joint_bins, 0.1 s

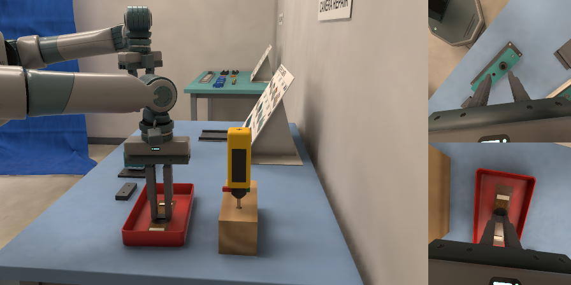R joints 92 58 -97 84 -88 84 -57, 644 -470 20, 0 0 -100, -99 13 0, 19. L joints 97 9 -81 90 97 -99 -147, 579 -55 168, 1 -1 -100, 75 66 0, 44. Torso joints 571. Camera 695 -1205 402, 8 95 -30, 100 -9 0

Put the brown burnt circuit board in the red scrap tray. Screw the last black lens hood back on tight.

128 128 128 128 128 128 128 0 127 138 128 133 128 127 123 87 129
